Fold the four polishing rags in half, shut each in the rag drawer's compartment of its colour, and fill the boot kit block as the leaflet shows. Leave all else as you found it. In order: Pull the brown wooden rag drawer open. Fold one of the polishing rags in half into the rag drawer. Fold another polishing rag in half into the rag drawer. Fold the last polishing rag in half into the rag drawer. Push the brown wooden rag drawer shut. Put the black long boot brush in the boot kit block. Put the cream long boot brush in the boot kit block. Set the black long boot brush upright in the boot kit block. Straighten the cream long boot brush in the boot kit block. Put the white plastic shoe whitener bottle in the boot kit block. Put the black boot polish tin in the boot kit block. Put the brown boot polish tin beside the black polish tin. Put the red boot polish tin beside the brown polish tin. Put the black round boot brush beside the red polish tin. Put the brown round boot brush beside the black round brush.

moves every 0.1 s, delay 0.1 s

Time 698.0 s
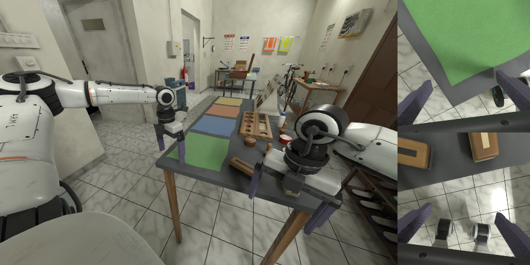C530 R554594302499600500574500433128e594538239 L472597367499600501574501433128e409520325 E541530

hold
E492500
E472499
E443497
E412495
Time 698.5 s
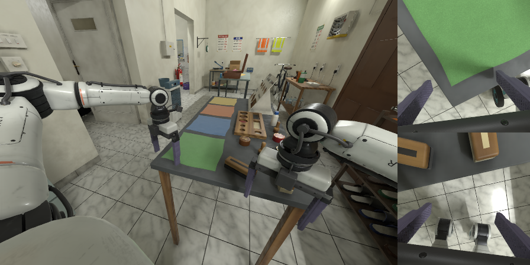C529 R546594307500600500580500441128e592538249 L457597363499600501581501441128e400520316 E536530

E384494
E362493
E349493
E346493
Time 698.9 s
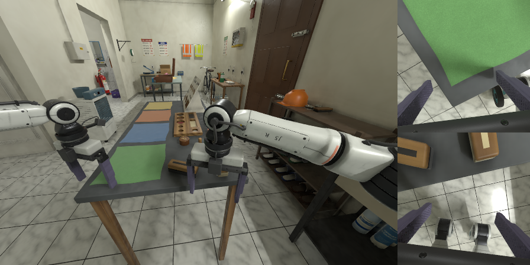C528 R497595320500600500600500492128e567538295 L392598320499600500600501493128e368520249 E504528

E352493
E367493
E391494
E422496
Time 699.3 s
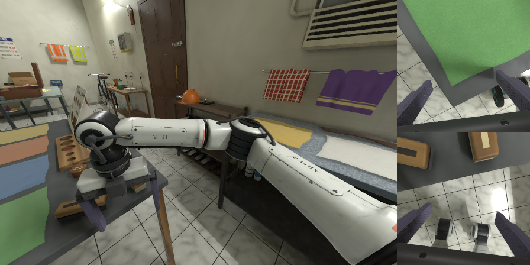C526 R445596302500600499586500551128e516539321 L359599242499600500586501551128e379521170 E469526

E456498
hold
hold
hold
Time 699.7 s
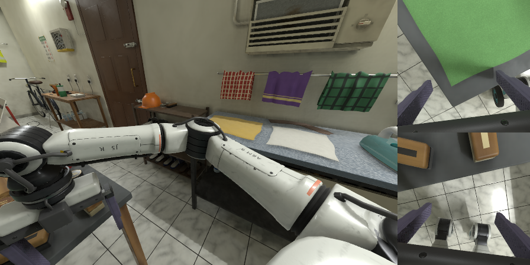C526 R434596293500600499578500563128e502539323 L358599221499600500578501563128e389521153 E460526

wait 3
E501500
E513501
E534502
E560503
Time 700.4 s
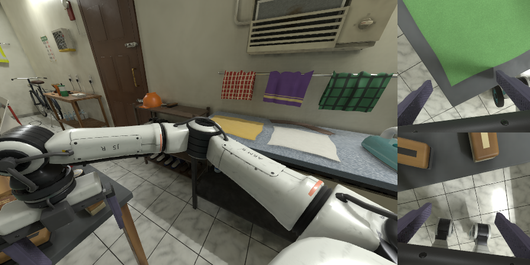C526 R437596296500600499581500559128e507539323 L358599228499600500581501559128e386521158 E463526

E588504
E613505
E635506
E652507
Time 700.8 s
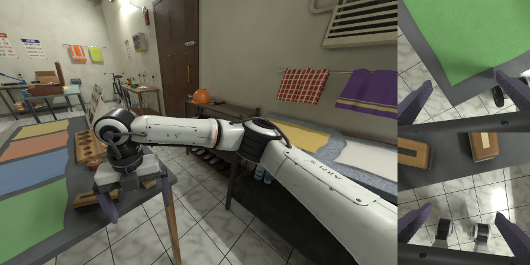C527 R473595316500600499598500518128e547539310 L372598289499600500598501518128e367521215 E489527

E664508
E670508
E670508
E664508
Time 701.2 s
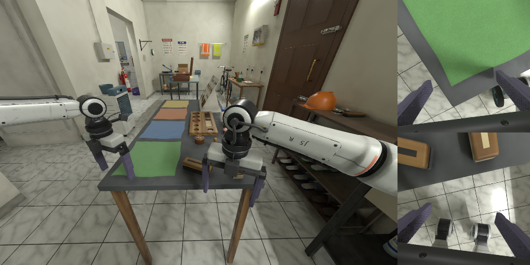C529 R539595311500600500585500448128e590538257 L446598359499600501585501448128e393520307 E531529

E653507
E637507
E616506
E591504
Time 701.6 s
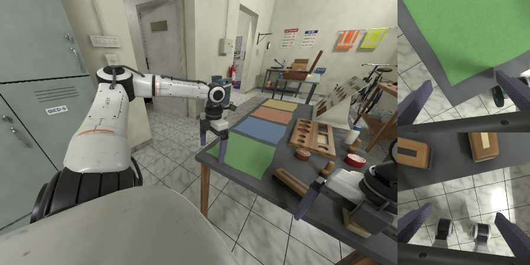C531 R581594271499600500538500407128e590537198 L534597365500600501538501407128e460519355 E567531

E563503
hold
hold
hold
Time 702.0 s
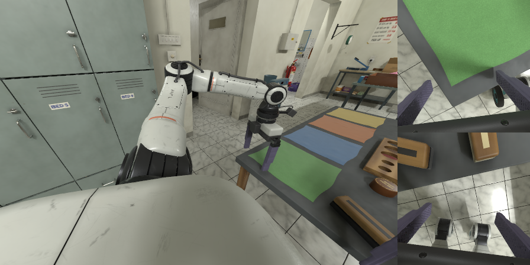C531 R588594253499600500517500401128e581537179 L563597355500600501517501401128e488519360 E579532

hold
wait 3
R500499500 L500499500
R500496500e500496500 L500496500e500496500
R500491500e500491500 L500491500e500491500
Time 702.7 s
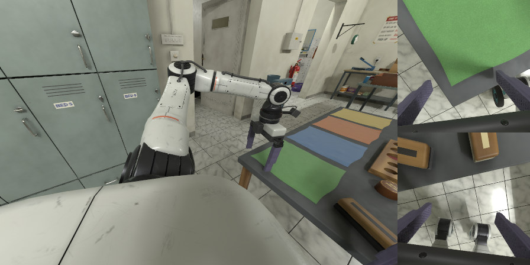C531 R588593253499600500517500401128e581537179 L563597354500600501517501401128e489519360 E580532

R500486500e500486500 L500486500e500485500
R500481500e500481500 L500481500e500481500
R500477500e500478500 L500477500e500479500
R500474500e500477500 L500474500e500478500
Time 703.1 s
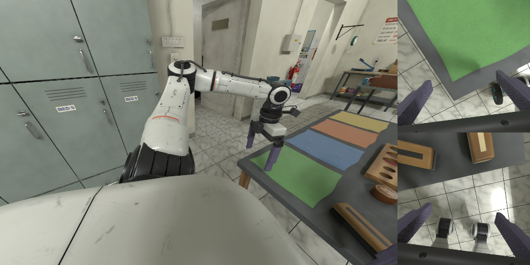C531 R588593253500600500517500401128e581537179 L563596354500600501517501401128e489519360 E580532

R500476500e500477500 L500476500e500478500
R500477500e500477500 L500477500e500477500
R500479500e500478500 L500479500e500478500
R500479500e500479500 L500479500e500478500
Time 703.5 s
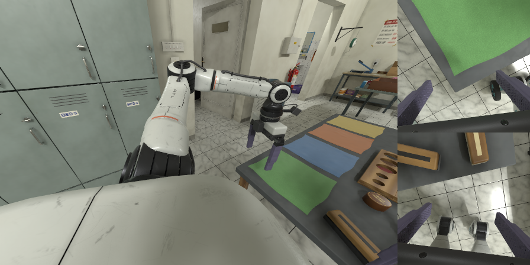C531 R588592253500600500517500401128e581536179 L563595354500600501517501401128e489519360 E580532

R500478500e500478500 L499478500e500478500
R500478500e500478500 L500478500e500478500
R500479500e500478500 L500479500e500478500
R500480500e500479500 L500480500e500478500
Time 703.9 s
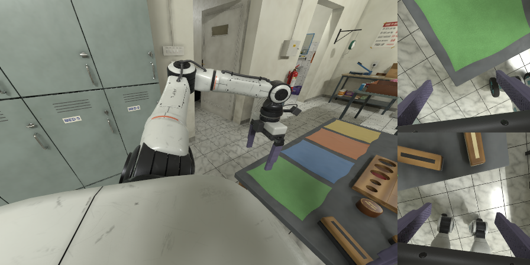C531 R588592253499600500517500401128e581536179 L563595354500600501517501401128e489519360 E580532

R500478500e500478500 L500478500e500478500
R500478500e500478500 L500478500e500478500
R500477500e500478500 L500478500e500478500
R500478500e500478500 L500479500e500478500
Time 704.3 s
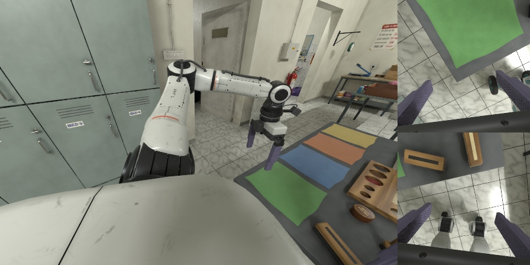C531 R588592253499600500517500401128e581536179 L563595354500600501517501401128e489519360 E580532

R500479500e500478500 L500478500e500478500
R500481500e500480500 L500480500e500479500
R500485500e500482499 L500485500e500481500
R500490500e500488499 L500491500e500487500
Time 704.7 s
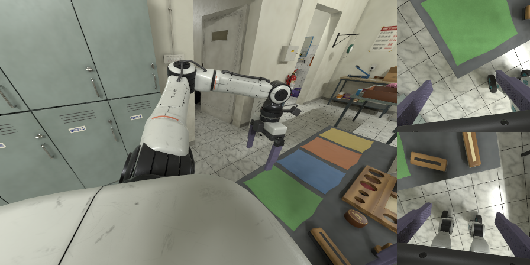C531 R588593253500600500517500401128e581536179 L563596354500600501517501401128e489519360 E580532

L500496500e500494500
hold
hold
hold
hold
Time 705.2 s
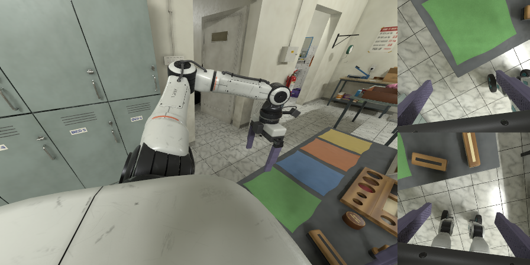C531 R588593253499600500517500401128e581537179 L563597354500600501517501401128e489519360 E580532

R499500500
R496501501501501502500
R492502502503502506500
R487502503504503509500
R483503505505504511500
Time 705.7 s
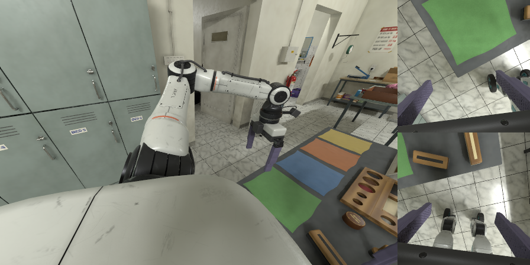C531 R586594253494600503514504401128e581539177 L563597354500600501517501401128e489519360 E580532

R479503506506505513500
R476500506508506516500
R473497507509507520500
R471494507509508523500
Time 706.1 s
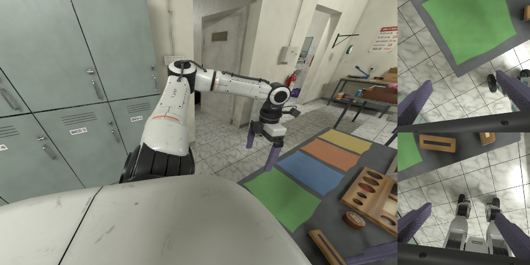C531 R576594256473595515504517402128e582547173 L563597354500600501517501401128e489519360 E580532

R470489507510509525500
R472483507510511527500
R475476506511512530500
R479469505511514533500
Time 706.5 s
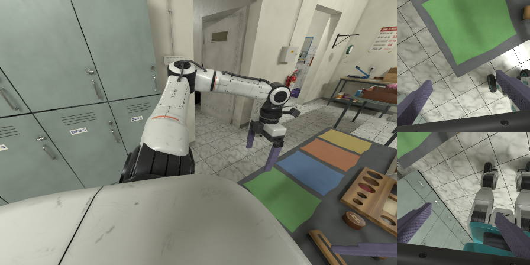C531 R563588260443574536479529407128e580559165 L563597354500600501517501401128e489519360 E580532

R486461504511516536500
R494453503511517539500
R504446503511518542500
R514440505509519545500e483527478
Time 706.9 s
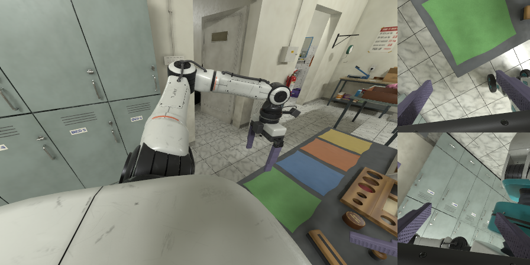C531 R559569261427528562442522422128e574574154 L563596354500600501517501401128e489519360 E580532

R524438507506519546500e486519480
R531442509503517546500e488514483
R536450510501515545500e491510487
R540459511499513544500e493507490
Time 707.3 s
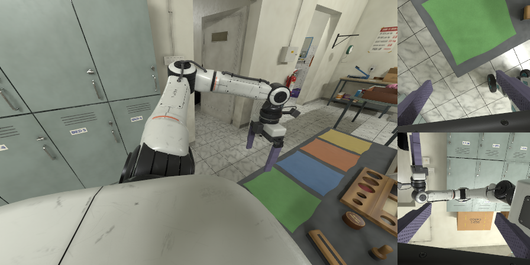C531 R570544264446476581422479442128e569580147 L563597354500600501517501401128e489519360 E580532

R542470511497511545500e494505492
R544480511496509546500e495503493
R545493510495508546500e496503493
R545506509494507547500e496503493
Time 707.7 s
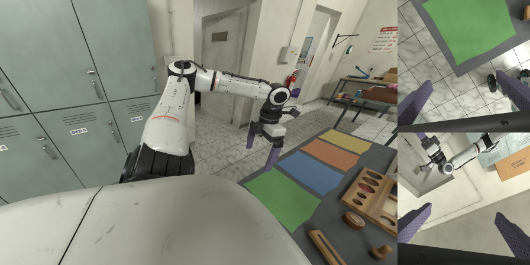C531 R590532269485456588447428455128e567581143 L563597354500600501517501401128e489519360 E580532

R543517507494507547500e496503493
R540528504493507547500
R536538501492508546500
R532544497492509545500
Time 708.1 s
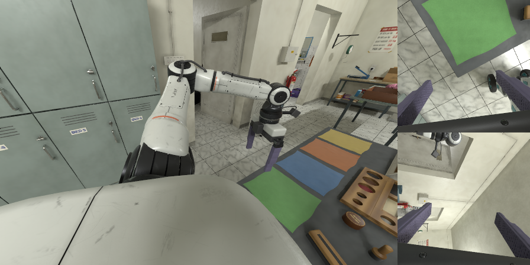C531 R609542271523467592505406465128e565582140 L563597354500600501517501401128e489519360 E580532

R528548492493510543500e494505495
R524549486494512540500e494505495
R522549479495514538500e494506495
R519548473495515536500e493506495
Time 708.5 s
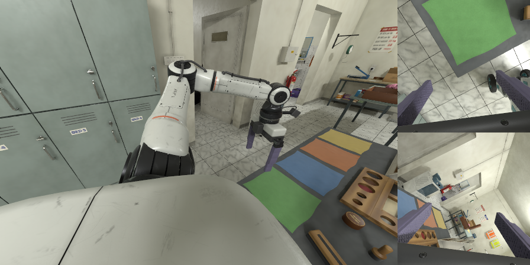C531 R620563266549500587557425467128e562585138 L563597354500600501517501401128e489519360 E580532

R516545468496517533500e493506496
R513541464497519530500e493506496
R511538461498520528500
R508535458498521526500
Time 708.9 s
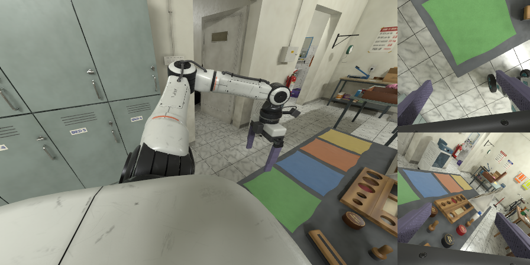C531 R626582251563531571576458451128e559587136 L563597354500600501517501401128e489519360 E580532

R505532456498522524500
R502529456499522522500
R498527457499521520500
R495525457498520518500e493507499
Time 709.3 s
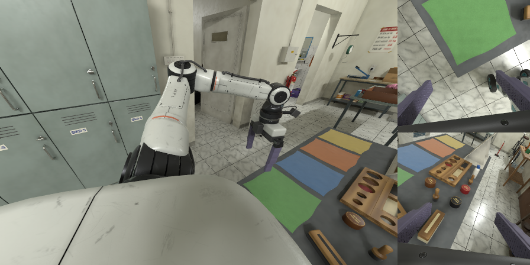C531 R627597231567555550567484427128e555590134 L563597354500600501517501401128e489519360 E580532

R494521459498520515500
R492518463499519514500
R491516465498518512500
R490513468498516511500
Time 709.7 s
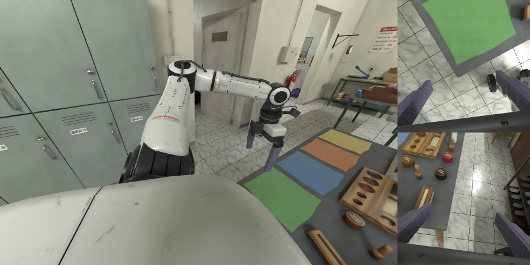C531 R623606214564571530545497411128e553592133 L563597354500600501517501401128e489519360 E580532

R490511472499514509500
R490510475499512508500
R491508479498510507500e497504501
R493505483498509505500
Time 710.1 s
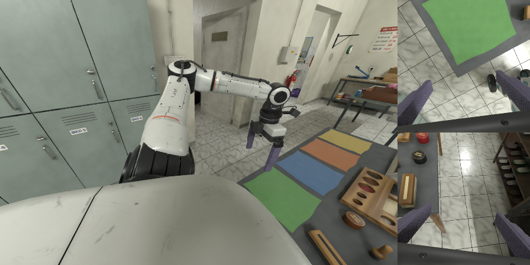C531 R618610202558580516526500403128e551593132 L563597354500600501517501401128e489519360 E580532

R494504488499507504500
R496503492499504503500
R498502495499502501500
R499500498500501500500
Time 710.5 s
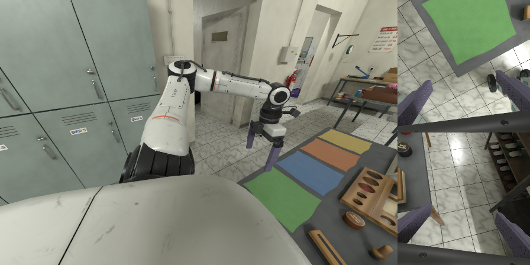C531 R616612197555583510517500401128e550594132 L563597354500600501517501401128e489519360 E580532

hold
hold
hold
L500500501
L498501502500499500500
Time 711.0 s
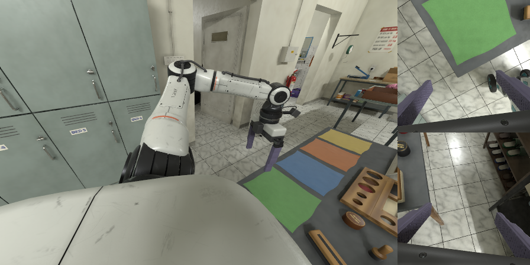C531 R616612197555583509517500401128e550594132 L563597354500600501517501401128e489519360 E580532

L494504505500498500500
L490507507501498500500
L487510509501497501500
L485513509501496501500
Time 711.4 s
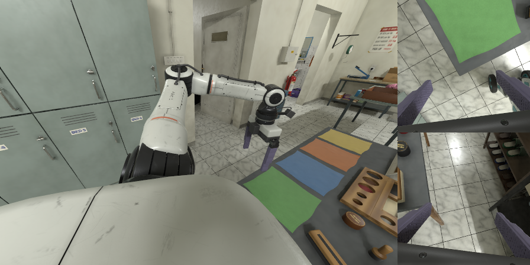C531 R616612197555583510517500401128e550594132 L559599357500600502520502402128e485523362 E580532

L484516508501495500500
L484520505501495500500
L486524502500496500500
L490526496500497500500
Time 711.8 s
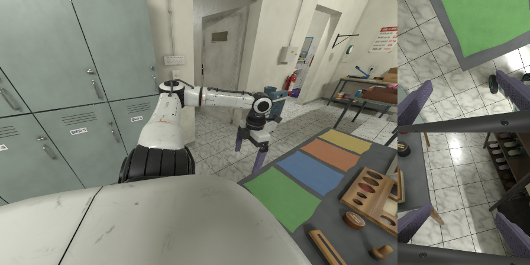C531 R616612197555583510517500401128e550594132 L553608360500600502527502404128e478538364 E580532

L495527490500497500500e494540498
L501527483501499499500e500545496
L510526476501500497500e506550493
L517523470500501496500e513551490
